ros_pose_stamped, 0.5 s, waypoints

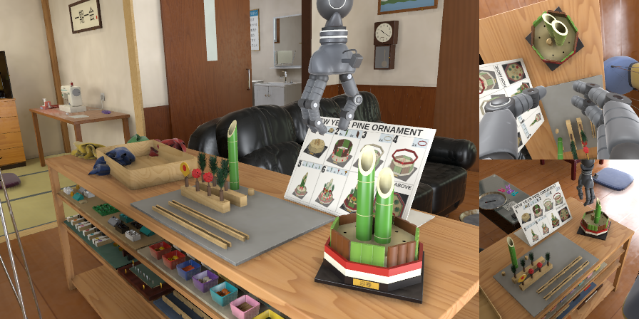R 755 -447 316, -1 1 -100, -94 34 1, 46, tips 0 -35 177, 15 34 178, -15 34 178. Camera -19 -967 476, 66 71 -25, 73 -69 -4
pose: {position: {x: 0.7553, y: -0.4467, z: 0.3163}, orientation: {x: -0.573, y: 0.819, z: 0.006, w: 0.001}}
gripper: {position: 0.0462}
thumb: {thumb_x: 0.0000, thumb_y: -0.0350, thumb_z: 0.1767}
index: {index_x: 0.0152, index_y: 0.0336, index_z: 0.1779}
middle: {middle_x: -0.0152, middle_y: 0.0338, middle_z: 0.1783}

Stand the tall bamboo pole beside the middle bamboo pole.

pose: {position: {x: 0.7942, y: -0.3032, z: 0.3154}, orientation: {x: -0.309, y: 0.951, z: 0.005, w: 0.002}}
gripper: {position: 0.0463}
thumb: {thumb_x: 0.0000, thumb_y: -0.0351, thumb_z: 0.1767}
index: {index_x: 0.0152, index_y: 0.0337, index_z: 0.1778}
middle: {middle_x: -0.0152, middle_y: 0.0340, middle_z: 0.1782}
